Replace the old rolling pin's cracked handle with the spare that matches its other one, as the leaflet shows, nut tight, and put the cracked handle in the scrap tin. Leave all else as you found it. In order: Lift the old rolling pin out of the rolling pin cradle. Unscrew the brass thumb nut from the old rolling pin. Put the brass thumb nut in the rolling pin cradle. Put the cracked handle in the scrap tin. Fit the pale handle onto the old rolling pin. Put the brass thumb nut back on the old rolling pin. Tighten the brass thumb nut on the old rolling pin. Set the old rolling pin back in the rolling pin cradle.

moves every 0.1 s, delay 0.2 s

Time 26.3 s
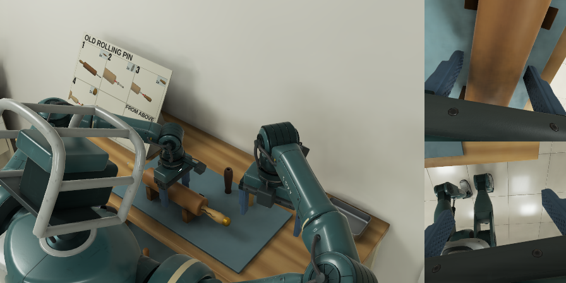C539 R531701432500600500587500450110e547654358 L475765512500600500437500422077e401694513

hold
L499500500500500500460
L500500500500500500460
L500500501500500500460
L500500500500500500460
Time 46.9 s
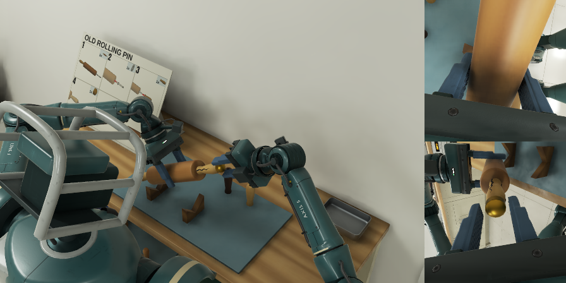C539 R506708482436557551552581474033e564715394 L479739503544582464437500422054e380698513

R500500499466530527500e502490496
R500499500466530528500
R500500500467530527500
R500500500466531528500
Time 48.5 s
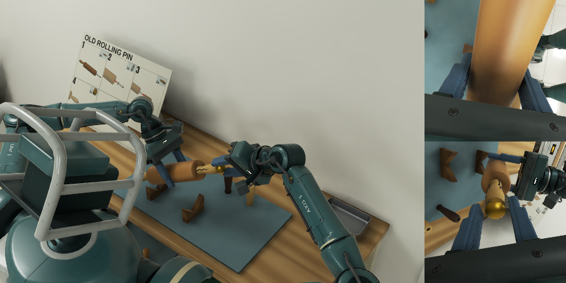C539 R506708482437558551442420518033e566702388 L480739503544582464437500422054e380698513

R499500500466530527500
R499500500466531527500e500488496
R500500500466530527500
R500499499467530527500
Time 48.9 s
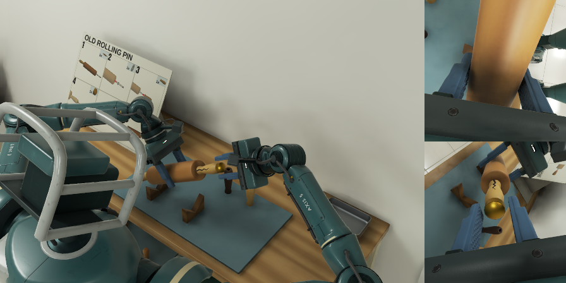C539 R506709482436558551495431572033e566699387 L480739504544582464437500422054e380698513

R500500500466530527500
R499500499467530527500
R499500500470527524500
R500499499474523521500
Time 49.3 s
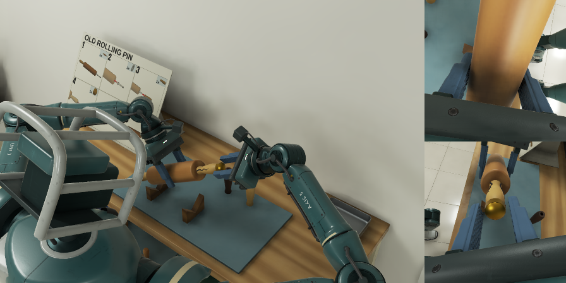C539 R506709482436558551549480585033e566695386 L479739503544582464437500422054e380698513

R500500500482516515500
R500500500488511509500
R500500500494505504500
hold
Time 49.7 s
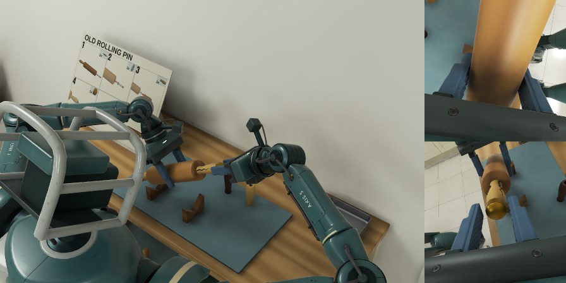C539 R506709482436557551570517569033e566693386 L480739503544582464437500422054e380698513

R500500500500500500500
R500500499500500500467
hold
hold
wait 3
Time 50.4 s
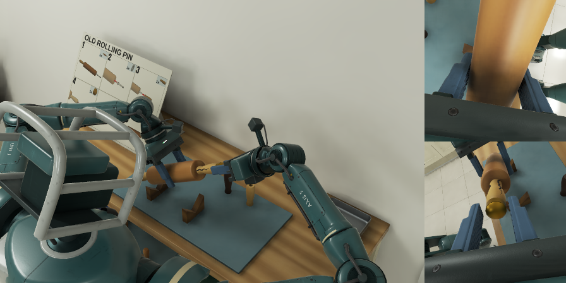C539 R506709482436558551571519568030e566693386 L479739503544582464437500422054e380698513

hold
hold
R499500500501500500500
R499500500504497497500
R500500500508493494500
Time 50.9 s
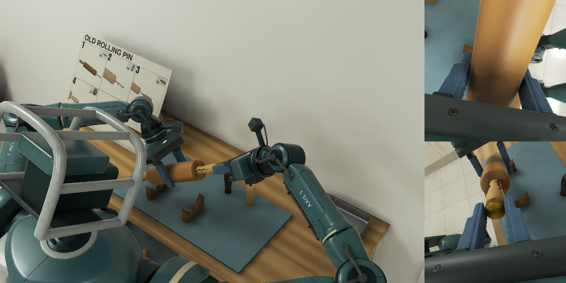C539 R506709482436558551571519568023e566693385 L479739503544582464437500422054e380698513

R500499500515486488500
R500500500522480482500
R499500499528475478500
R500500499532471475500
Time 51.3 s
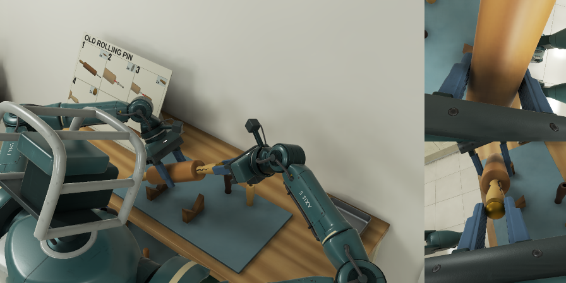C539 R506708482436558551561498579023e566695386 L480739503545582464437500422054e380698513

R500500499534469473500e500505502
R500500500533470473500
R499499499533470472500
R499500499533469473500
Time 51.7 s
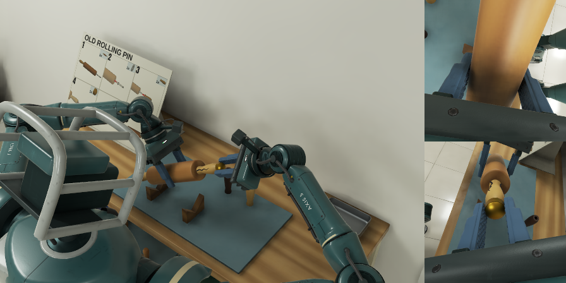C539 R506709482436557551516445582023e566697386 L480739503544582464437500422054e380698513

R500500499534469472500
R500500500534469472500
R500500499534469472500
R500500499534469473500
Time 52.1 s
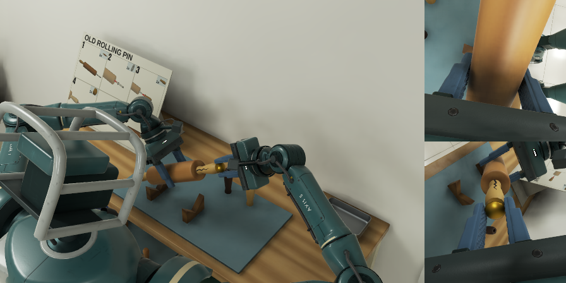C539 R506708482436558552459418541023e566701388 L480739503545582464437500422054e380698513

R501499499533470473500
R501499500534470472500
R500499500534470473500e500506501
R500499499534469472500
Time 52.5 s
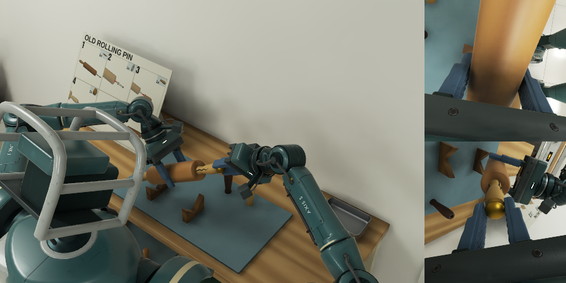C539 R506708482436558551425438477023e566705389 L480739503545582464437500422054e380698513

R500498499534469472500
R500499499534469473500
R501500499533469473500
R501499499534469473500
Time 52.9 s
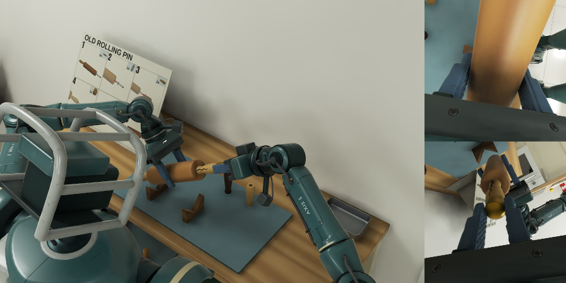C539 R506708482437557552433493426023e566708390 L480739503545582464437500422054e380699513

R500499499534469473500
R500499499533469473500e499505503
R500499499533470473500
R500499498533470473500
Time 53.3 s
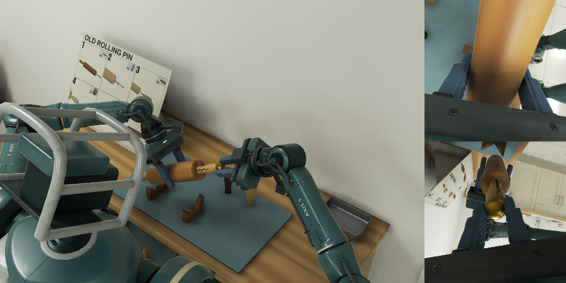C539 R506708482436557552479552417023e565711392 L480739503545582464437500422054e380698513

R501499498533469473500
R501499498533469473500
R501499499530473475500
R501499499526476478500
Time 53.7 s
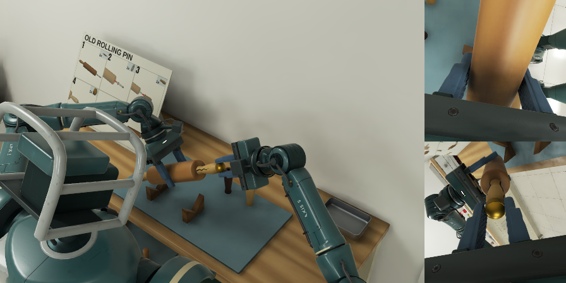C539 R506708482436557551536582455023e565715393 L480739503545582464437500422054e380698513

R501499499518483484500
R501499499512489490500
R501499499506495495500
hold
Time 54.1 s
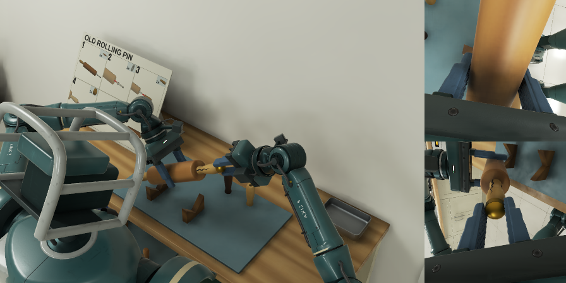C539 R506708482436557551565576497023e564717395 L480739503545582464437500422054e380698513

hold
R501499499502498498500
R502499499505495495500
R502499498509492493500e500497499
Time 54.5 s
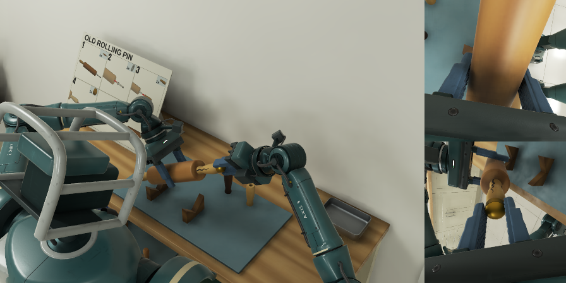C539 R506708482436557551568573504023e564717395 L480739503545582464437500422054e380698513

R502498498511490491500
R502498498513489490500
R502498498513489490500
R502498498510491491500
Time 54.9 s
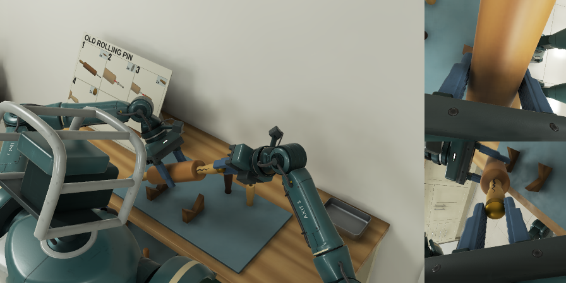C539 R506708482436557551574564521023e564717395 L480739503545582464437500422054e381698513

R501497498507493493500
hold
R502498499501499499500
hold
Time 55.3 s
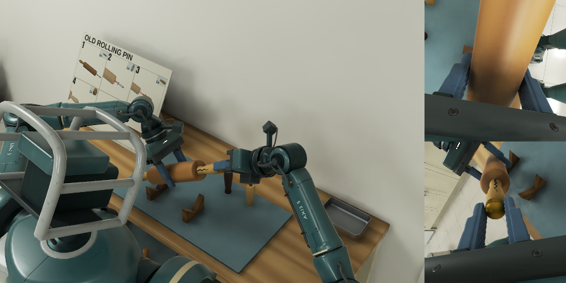C539 R506708481436558551577552538023e564718395 L480739503545582464437500422054e380698513

hold
R501499499
R500499500500500500515
R500499500500500500510
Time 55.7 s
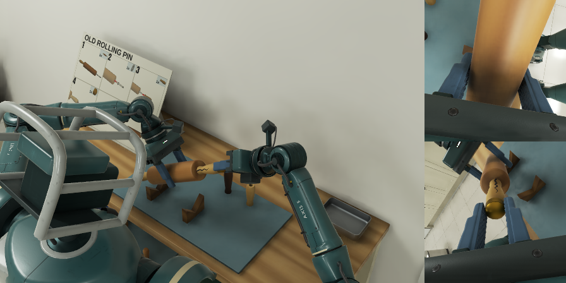C539 R506708482436557551577551539025e564718395 L480739503544582464437500422054e380698513

hold
hold
R500500500499501501500
R500500499496504503500
R500501499492507507500
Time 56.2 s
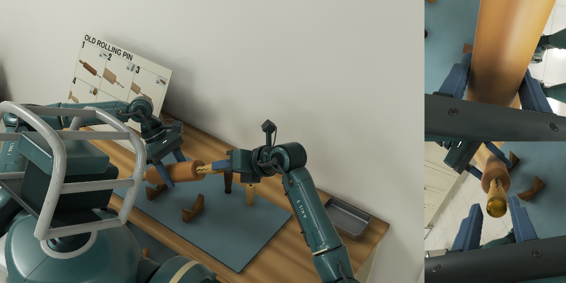C539 R506708482436557551577551539033e564718396 L479739504544582464437500422054e380698513

R500500499485514512500
R500500500478520518500
R499500500472525523500
R499501500468529526500
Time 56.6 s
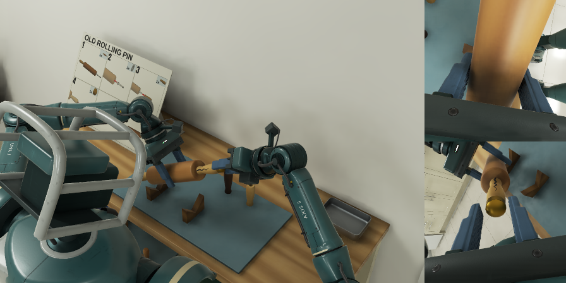C539 R506708482436557551573566518033e564717394 L480739503544582464437500422054e380698513

R500500500466531527500
R500499499466530527500
R500500499466530527500e503490493
R500500500467531527500
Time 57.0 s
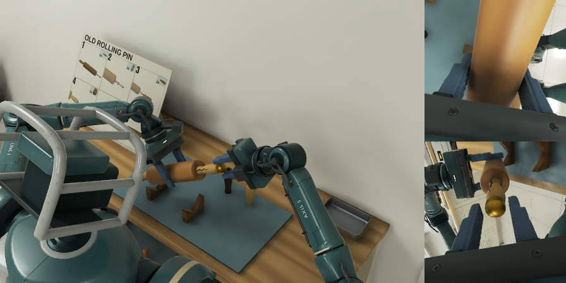C539 R506708482436557551539582457033e565714393 L479739503544582464437500422054e380698513

R499500500466531528500
R499500500466531528500
R500500501466531528500
R500499500466531528500
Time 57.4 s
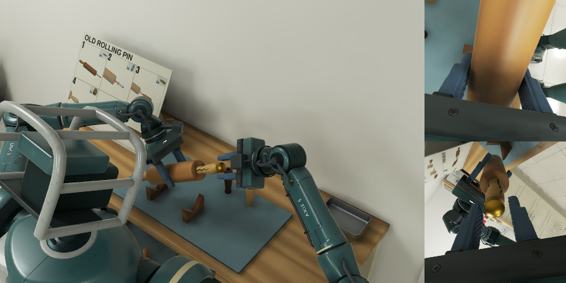C539 R506708482436557551482554418033e565710391 L479739503544582464437500422054e380698513

R500500500466531528500
R500500500466530527500
R500500500466531528500
R500500500466531527500e501488496
